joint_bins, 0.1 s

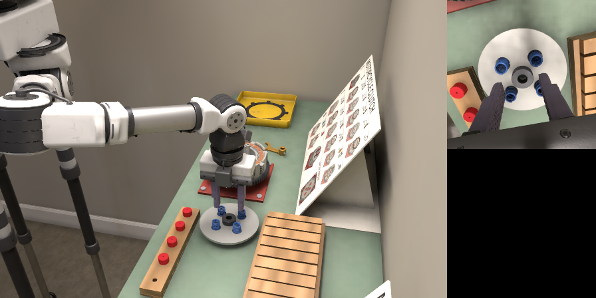R joints 65 103 -98 111 -80 78 -45, 698 -79 71, 0 0 -100, 100 0 0, 44. Torso joints 642. Base. Camera 895 -813 685, -23 82 -53, 97 25 -3

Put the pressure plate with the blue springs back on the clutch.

128 126 125 128 125 126 128 101 128 128 128 128
